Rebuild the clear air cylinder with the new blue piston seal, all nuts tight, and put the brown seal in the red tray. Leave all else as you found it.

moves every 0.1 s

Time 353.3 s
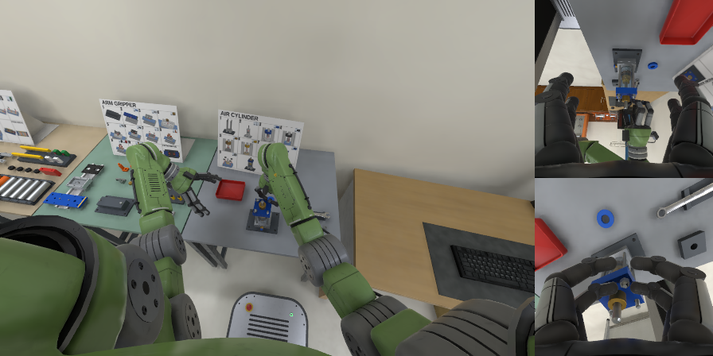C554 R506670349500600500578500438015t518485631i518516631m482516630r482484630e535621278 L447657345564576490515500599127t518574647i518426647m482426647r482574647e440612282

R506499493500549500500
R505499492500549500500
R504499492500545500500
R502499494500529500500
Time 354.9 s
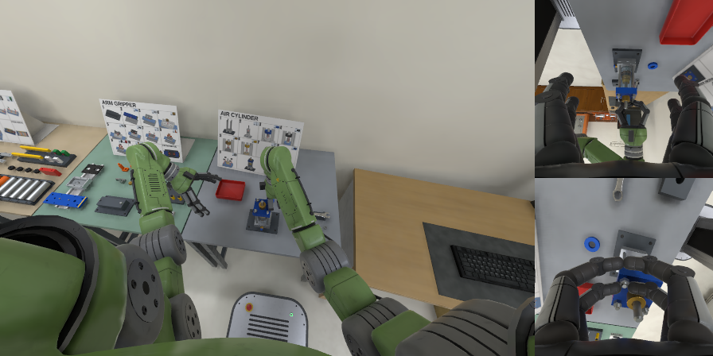C554 R508670346500600500511500401000t518493631i518507631m482512631r482488631e536625276 L447657345564576490515500599127t518574647i518426647m482426647r482574647e440612282

Rt500507494i500488491m500486492r500514492
Rt500514488i500478481m500476483r500524483
Rt500518484i500473475m500469474r500531474
hold
R501499499500497500500t500517486i500474477
R500499502500480500500
R499499505500463500500
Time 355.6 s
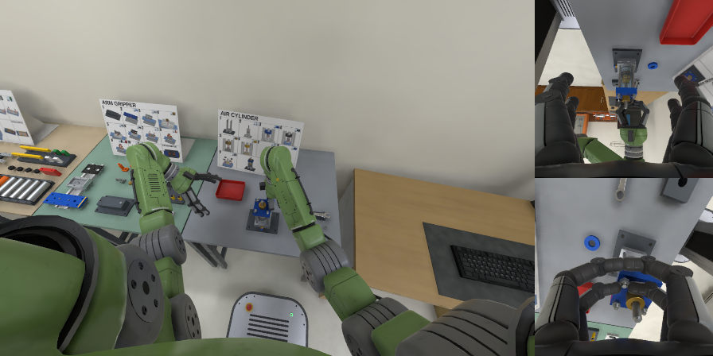C554 R508670346500600500521500402000t518495629i518505629m482512631r482489631e536625276 L447657345564576490515500599127t518574647i518426647m482426647r482574647e440612282

R498499505500453500500
R497499505500452500500
R496499504500451500500r500531473
R496499503501454501500
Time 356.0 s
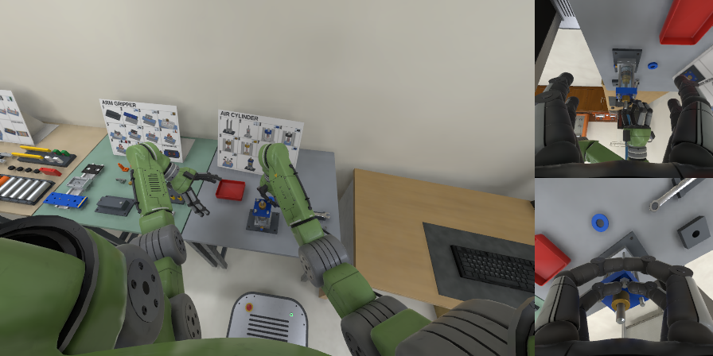C554 R506670349501600500578499438000t518495629i518505629m482512631r482489631e535621278 L447657345564576490515500599127t518574647i518426647m482426647r482574647e440612282

R497499502501471501500
R500499500500489500500
hold
hold
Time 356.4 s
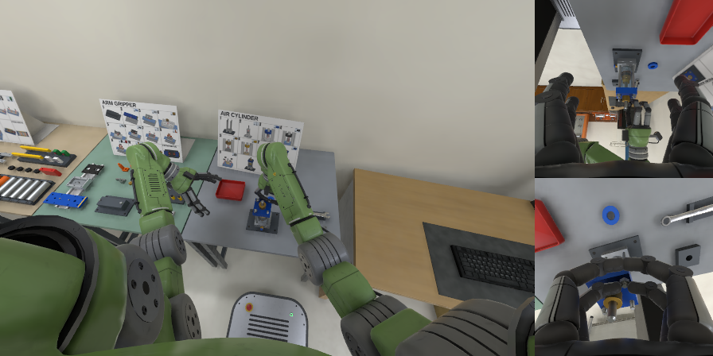C554 R505670349500600500592500460000t518495629i518505629m482512631r482489631e534620279 L447657345564576490515500599127t518574647i518426647m482426647r482574647e440612282

Rm500469474r500531474
Rt500511491i500481485m500475482r500524482
Rt500499498i500497496m500490493r500509493
Rt500491502i500509502m500502499r500497499
Rt500490502i500511502m500504499r500495499
Rr500495500
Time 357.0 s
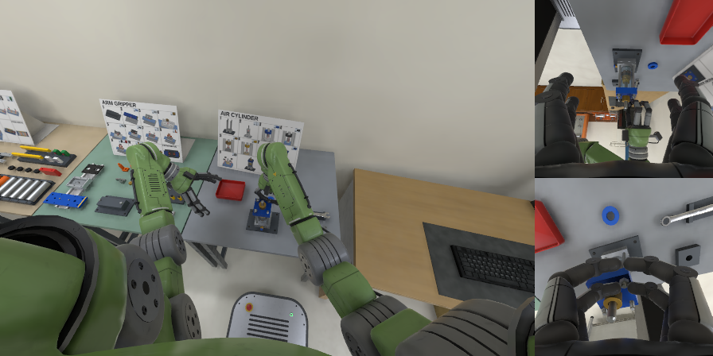C554 R506670350500600500592500460006t518488630i518510629m482513630r482487630e534620279 L447657345564576490515500599127t518574647i518426647m482426647r482574647e440612282

Rt500497501m500503501
Rr500499501
R501500498500503500500
R503500497500519500500
